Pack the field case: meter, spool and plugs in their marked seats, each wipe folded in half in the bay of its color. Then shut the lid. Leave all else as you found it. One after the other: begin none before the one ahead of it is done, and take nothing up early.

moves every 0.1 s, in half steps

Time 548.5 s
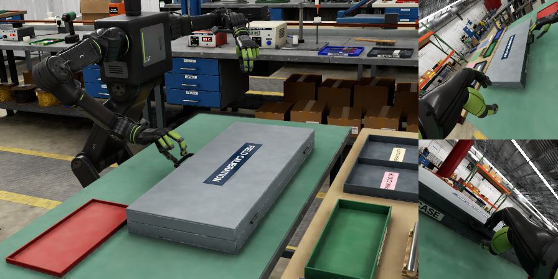C520 R468652637561573469566432468030t515524624i523570625m506569625r490540562l478540556e378579632 L532608747506597475478526594050t515485624i524421625m506420625r490459566l479461559e514572857

R478474507t500496500i501504501m500505501r500500504l500500502
R477470500
R475466491t500494500i500505500m500505500
R472462481t500489500i500511500m500511500r500500501l500500501e451466526
R472458474t500495500i500505500m500505500e448462531 Lt500506500i500494500m500494500
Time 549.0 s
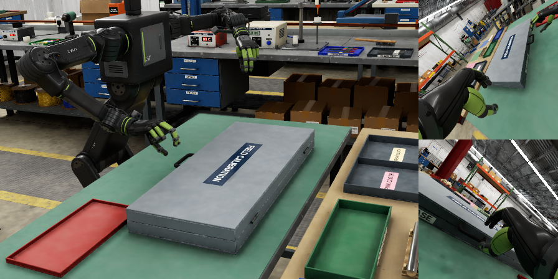C520 R461643634560574469566432468048t515516624i524579625m507579625r490540566l478540558e366573637 L532608747506597475478526594050t515486624i524421625m506420625r490459566l479461559e514572857

R472454471t500486500i500514500m500514500e447464537 Lt500510500i500490500m500490500
R472454471t500496500i500503500m500504500l501499501 Lt500505500i500495500m500495500
R472452471t500485500i500514500m500514500 Lt500513500i500488500m500488500
R472452471t500494500i500504500m500504500 Lt500506500i500495500m500495500
R477462477t500485500i500514500m500514500 Lt500515499i500485499m500484500
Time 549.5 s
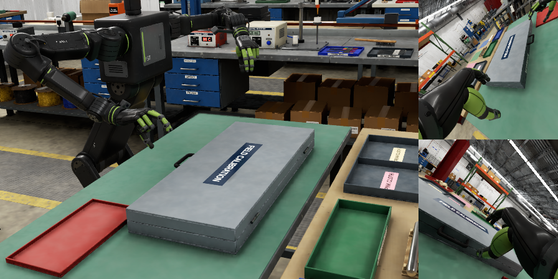C520 R454631626560574469566432468075t515502625i524591626m507591626r490540566l479539560e353564647 L532608747506597475478526594078t515500625i524407626m507407625r490459566l479461559e514572857

R484474482t501485498i500512499m500515499 Lt500513498m500487500
R493486491m500513500
R498494497i500506499 Li500496499
hold
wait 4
R503500500
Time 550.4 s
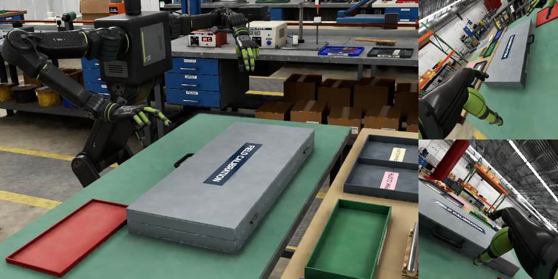C520 R452629625561573469566432468096t516487623i524606624m507606626r490540566l479539560e349562651 L532608747506597475478526594096t515512623i524394624m507394626r490459566l479461559e514572857

hold
hold
hold
hold
hold
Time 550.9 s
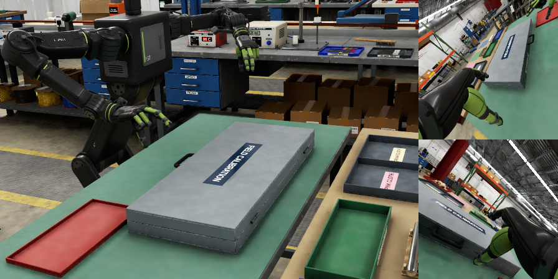C520 R453629625561573469566432468096t516487623i524606624m507606626r490540566l479539560e350562650 L532608747506597475478526594096t515512623i524394624m507394626r490459566l479461559e514572857

hold
hold
hold
hold
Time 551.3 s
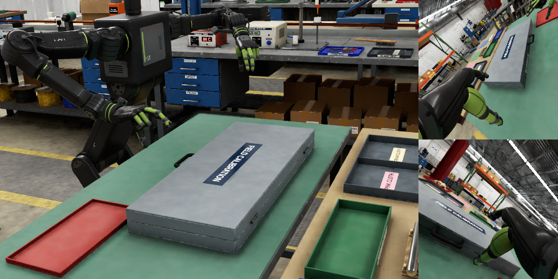C520 R453629625561573469566432468096t516487623i524606624m507606626r490540566l479539560e350562650 L532608747506597475478526594096t515512623i524394624m507394626r490459566l479461559e514572857

hold
hold
hold
hold
hold
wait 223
done
